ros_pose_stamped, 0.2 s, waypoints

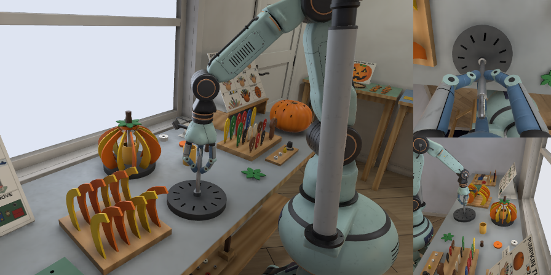R 276 221 124, -1 1 -100, -41 -91 0, 9, tips 0 -12 146, 10 6 146, -12 6 147. Base. Camera -187 856 564, 53 -75 -40, -80 -60 8
pose: {position: {x: 0.2755, y: 0.2208, z: 0.1241}, orientation: {x: -0.977, y: 0.212, z: 0.003, w: 0.002}}
gripper: {position: 0.0088}
thumb: {thumb_x: 0.0000, thumb_y: -0.0119, thumb_z: 0.1463}
index: {index_x: 0.0103, index_y: 0.0063, index_z: 0.1461}
middle: {middle_x: -0.0119, middle_y: 0.0059, middle_z: 0.1466}
base: {forward: 0.0000, left: 0.0000, turn_left: 0.000}

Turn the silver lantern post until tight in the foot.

pose: {position: {x: 0.2754, y: 0.2207, z: 0.1245}, orientation: {x: -0.965, y: 0.263, z: 0.003, w: 0.002}}
gripper: {position: 0.0000}
thumb: {thumb_x: 0.0000, thumb_y: -0.0129, thumb_z: 0.1463}
index: {index_x: 0.0113, index_y: 0.0063, index_z: 0.1461}
middle: {middle_x: -0.0129, middle_y: 0.0069, middle_z: 0.1466}
base: {forward: 0.0000, left: -0.0002, turn_left: 0.000}
